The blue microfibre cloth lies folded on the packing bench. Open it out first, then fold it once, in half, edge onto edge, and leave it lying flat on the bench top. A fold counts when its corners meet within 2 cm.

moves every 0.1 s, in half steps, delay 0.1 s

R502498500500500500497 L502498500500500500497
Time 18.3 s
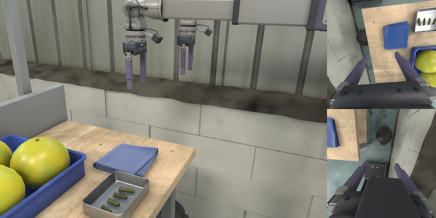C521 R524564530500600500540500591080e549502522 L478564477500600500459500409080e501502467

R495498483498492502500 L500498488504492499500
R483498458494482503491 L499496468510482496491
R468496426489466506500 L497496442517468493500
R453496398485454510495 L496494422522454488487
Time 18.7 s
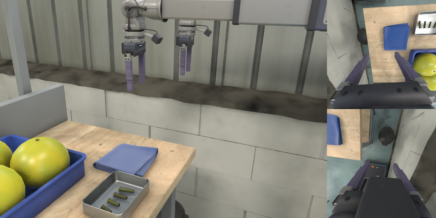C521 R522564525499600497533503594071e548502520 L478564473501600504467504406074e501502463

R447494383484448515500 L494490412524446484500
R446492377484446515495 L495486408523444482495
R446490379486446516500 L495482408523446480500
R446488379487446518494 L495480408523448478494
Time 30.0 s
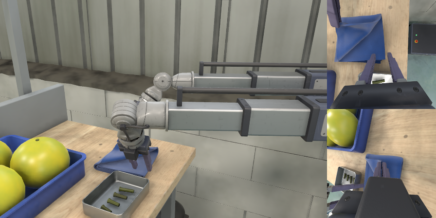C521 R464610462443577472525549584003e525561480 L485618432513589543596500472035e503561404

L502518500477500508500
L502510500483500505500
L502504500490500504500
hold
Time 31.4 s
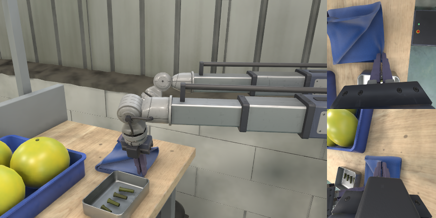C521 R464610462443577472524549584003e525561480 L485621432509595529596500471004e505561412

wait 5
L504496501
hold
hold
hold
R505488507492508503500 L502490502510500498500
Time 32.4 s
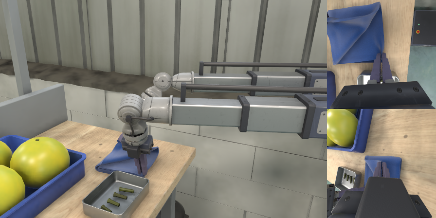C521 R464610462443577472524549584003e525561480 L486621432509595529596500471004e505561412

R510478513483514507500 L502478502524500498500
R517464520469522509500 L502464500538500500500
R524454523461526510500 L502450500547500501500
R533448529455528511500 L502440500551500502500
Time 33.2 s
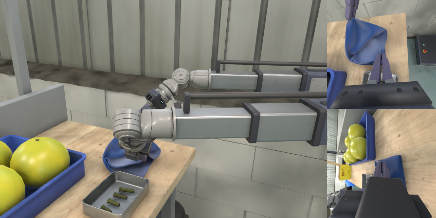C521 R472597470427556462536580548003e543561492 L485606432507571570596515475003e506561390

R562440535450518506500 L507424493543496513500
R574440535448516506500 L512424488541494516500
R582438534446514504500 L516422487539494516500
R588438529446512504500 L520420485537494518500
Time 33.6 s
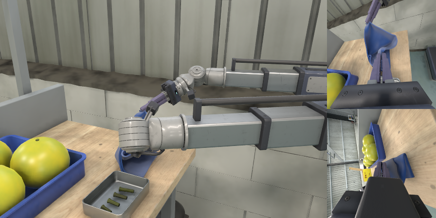C521 R484586477419539456537592513003e559561500 L486592430500549587594530484003e512561380

R589438524446510503500 L522420484537494518500
R585438515445506501500 L524420484535492517500
R580438510445502501500 L524420484535492515500
R578436504445500501500 L528422483535494515500
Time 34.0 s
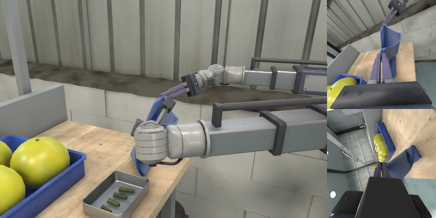C521 R501575481416521450536590476003e578561506 L490578427491526596590543497003e521561373

R577436500445498501500 L531422481533494515500
R576436496445494501500 L537424480533494515500
R576434492445492501500 L541426479531494515500
R575432488445490501500 L543428479530494513500
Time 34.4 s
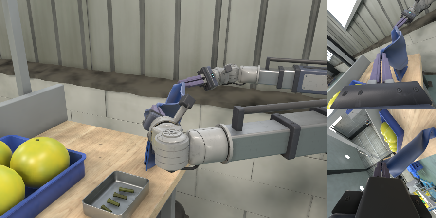C521 R516563482417502445538575446003e593561508 L496563423485503599585551511003e530561368

R574434484449488500500 L543432479528494514500
R561446486458488501500 L538444482524494510500
R543460489469492499500 L530460487515496508500
R521478495484496501500 L515478496509498505500
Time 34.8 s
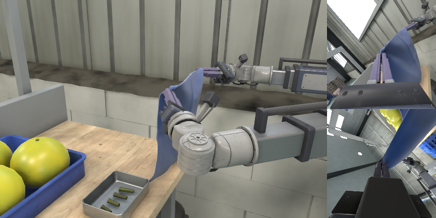C521 R531551479421483442543553427003e604561507 L505551419482483597579555525003e540561366

R508490499494498501500
R502496502498498500500 L500496500
R500498502
hold
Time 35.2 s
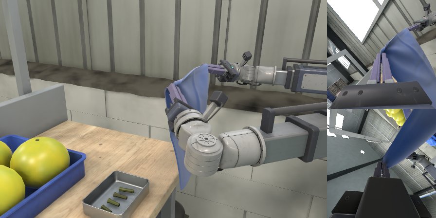C521 R533548478422479441544547424003e606561507 L507548418482479596578556527003e542561366

hold
hold
R498498500 L500496502
hold
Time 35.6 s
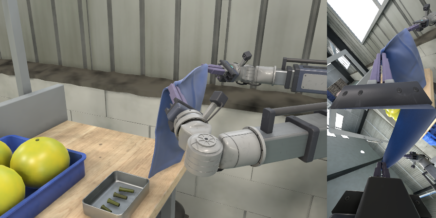C521 R533548478422479441545547424003e606561507 L507548418482479596578556527003e542561366

R500498500
hold
hold
hold
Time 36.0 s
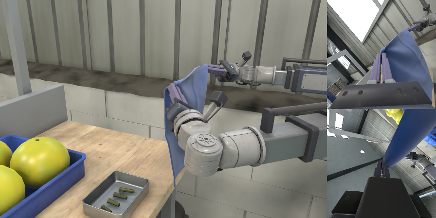C521 R533548478422479441545547424003e606561507 L507548418482479596578556527003e542561366

hold
hold
R495512505508508499500 L492512503493500497500
R483530511517516495500 L483530507485502496500
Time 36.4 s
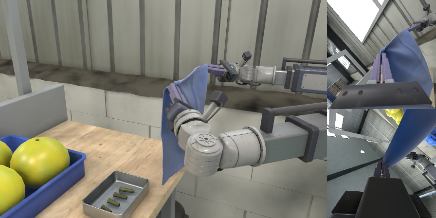C521 R533548478422479441545547424003e606561507 L507548418482479596578556527003e542561366

R465552520526520488500 L464550514477498496500
R448566529532518483500 L447562521471494498500
R433570537529514479500 L432566529468492503500
R423564540525512478500 L424562532468490505500
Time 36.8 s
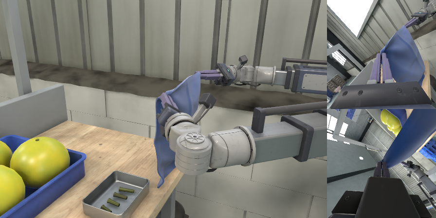C521 R527557481415493448540557428003e604561506 L500557420480492598579557521003e536561367

R420560543521510478500 L418560533468488505500
R419560541521508478500 L418562533469486507500
R423560540523510478500 L422564533467484507500
R425562538525512478500 L426566532463482510500
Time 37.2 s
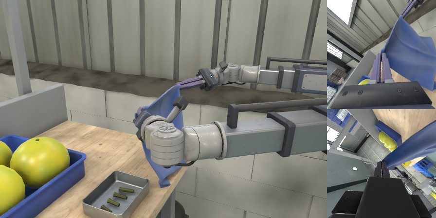C521 R511570489412513454543562434003e590561510 L484569427473512596576563513003e525561373

R427564540527514478500 L428570532459480512500
R429564538531514477500 L428570530456478515500
R429564538533514477500 L428568530454476515500
R427562538533514477500 L426562530452474516500
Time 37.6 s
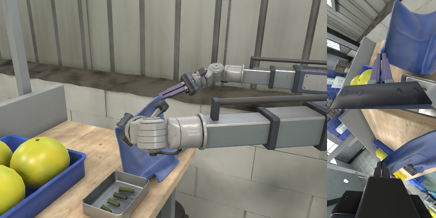C521 R496582497412533466547566442003e575561511 L469583433459534585570572505003e519561383

R425560540532516475500 L426556530452474518500
R423558538532516475500 L424548532452474516500
R423558539530514471500 L424550532451478510500
R425560538527510467500 L426554532448480502500
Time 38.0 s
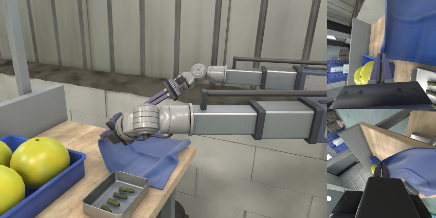C521 R481594504416552484553570452003e558561508 L454595439442553562562578491003e515561400

R429560538523510466500 L428558532448482494500
R429558536520508462500 L430560531447484488500
R427558536518506459500 L426560532452486479500
R425556538513506455500 L426556530459490472500
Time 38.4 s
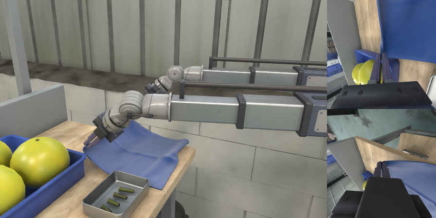C521 R466606511430571500565564459003e534561507 L439606445438571533566570473003e503561421

R433550535510504458500 L431550527468494467500
R444540529504502461500 L443542523475496468500
R461528520501500469500 L460530516481498473500
R474518514499500478533 L475518510487498480533
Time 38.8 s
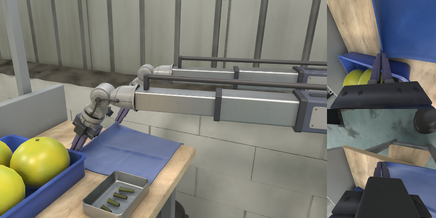C521 R452617518453588507580546461003e506561509 L425616451453587512580548463003e479561438

R489506506 L491506506
R496498503500500498500 L498498502498500498500
R502492502501500504500 L500494502501500504500
R500490502501500506500 L500490502501500506500
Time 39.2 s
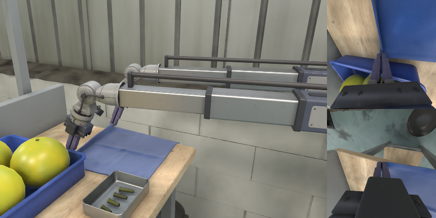C521 R448619519462592506584538461008e497561511 L421619452461592506584538461005e470561443

R498486500502500512500 L498486502502500512500
R496480501503500518500 L496480503503502518500
R496472501504500526500 L496470503506500523500
R496466503504500528500 L496466503506500525500
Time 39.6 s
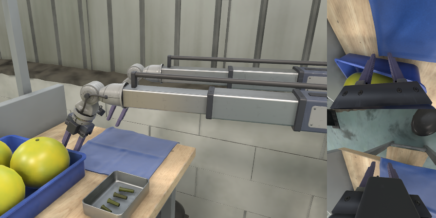C521 R447617520453588508580546461036e502561511 L420617453453588508580546461036e476561442

R500474502503500520500 L500474502503500520500
hold
hold
hold
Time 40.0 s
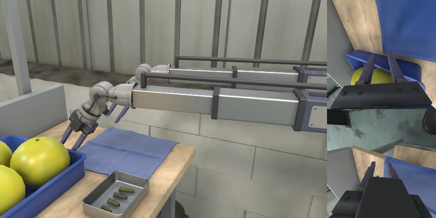C521 R446613520444582509575555462036e506561510 L420613453444582510574555462036e480561441

R502496500 L502496500
hold
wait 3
R523486490503500508500 L523486490505502507500
R547478478506500513500 L545478479510502513500
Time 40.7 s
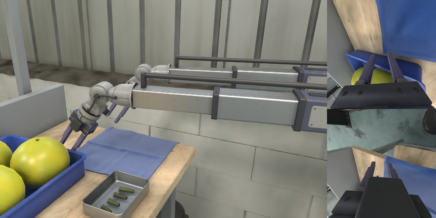C521 R446613520444582509574555462036e506561510 L420613453443582510574556462036e480561441

R585480458 L583480463511502508500
R609490446503502504500 L608490455509502503500
R620500437502502498500 L622500450506504497500
R621504432501500496500 L624504450505502493500
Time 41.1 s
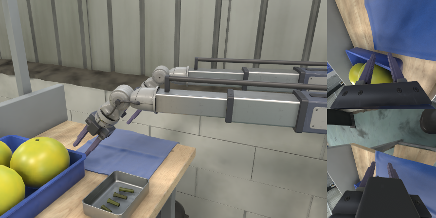C521 R463611512439579512571560463036e523561502 L437611446440578516571561465036e496561432

R619506431501500492500 L622508450505502491500
R619510433500502490500 L620508451502502489500
R619514431498502488500 L622512450502502486500
R617516433498500486500 L618516453499502484500
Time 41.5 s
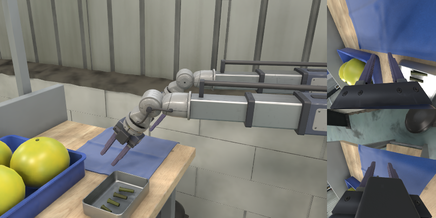C521 R487613498444582513574557463036e545561490 L461612436445581519574558465036e518561421

R606518441497500484500 L607518457499502482500
R589518447497500482500 L590516466497502484500
R567514461498500486500 L569514473498500486500
R548510472498500488500 L549510480498500488500
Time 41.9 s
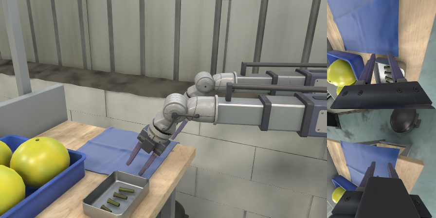C521 R507616486453587512579548462036e561561480 L481616428454587519579550464036e533561414

R528506485 L527506490
hold
hold
hold
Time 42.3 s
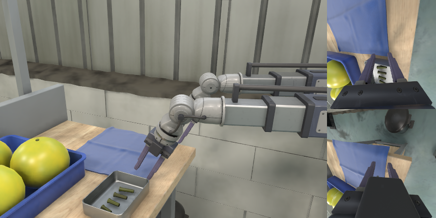C521 R512617483456589511581545462036e565561477 L486617426458589519581546464036e537561412

hold
hold
R500498502
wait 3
R500506502503500491500 L507504505497498494500
R498512502503498483500 L511512508494496487500
R496522501502498471500 L512522510488496476500
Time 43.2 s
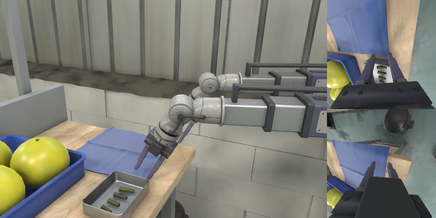C521 R512618484458590512582544462036e563561477 L486617426459589518582545464036e537561412

R498524500496498464500 L509526507485498468500
R498524500490498461500 L505524503484498462500
R500518500486500464500 L502518502484498462500
R502510502487500468500 L500510500487500468500
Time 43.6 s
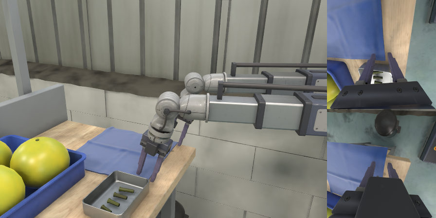C521 R511622484478597509590524463036e550561478 L488622427478597509590524463036e527561418

R502506502488500474500 L502504500490500473500
R502502502491500481500 L502500500493500481500
R502498500494500487500 L502498502494500487500
R502498500497500492500 L502498502497500492500
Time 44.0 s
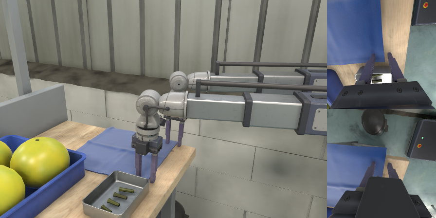C521 R511624484497600501592504462036e538561483 L488624427496600502592504462036e515561422

hold
hold
R502498500500500500464 L502498500500500500464
hold
hold
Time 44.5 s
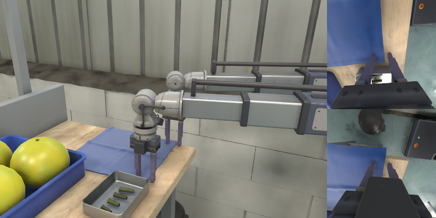C521 R511624484500600500592500462036e536561483 L488624427500600500593500462036e513561423

hold
hold
hold
hold
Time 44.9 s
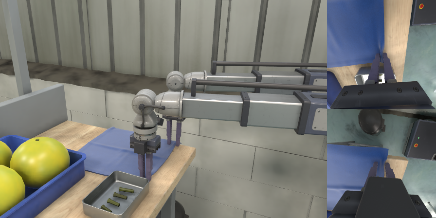C521 R511624484500600500592500462018e536561483 L488624427500600500593500462006e513561423

hold
R500498502
hold
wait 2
R500498500501500506500 L500498502501500506500
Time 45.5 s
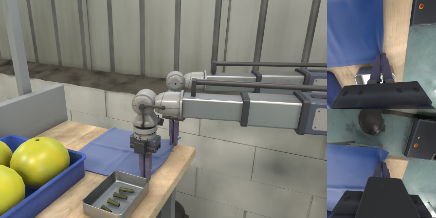C521 R511624484500600500592500462004e536561483 L488624427500600500593500462004e513561423

R500498500504500514500 L500496502502500514500
R500494500506500523500 L498494502506500523500
R496490503507500533500 L497490505507500533500
R490480504511500543500 L491480507511500543500
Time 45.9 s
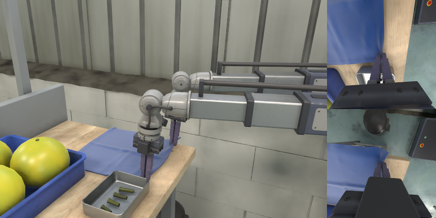C521 R511624484489599503592511462004e541561482 L487624428489599503592511462004e518561423

R483470507512500549500 L485468510512500551500
R475458510512500553500 L476456512512500553500
R464448516513500555500 L464448516512500553500
R447440523514500552500 L445440525512500553500
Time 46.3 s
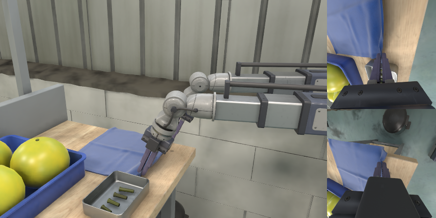C521 R507618485458590510583543464004e556561480 L484618430457590510583543464004e533561420

R430436529512500549500 L430436531512500549500
R413438536511500543500 L415438536511500543500
R407446541507500533500 L409446539509500533500
R401462542506500523500 L401460540506500523500
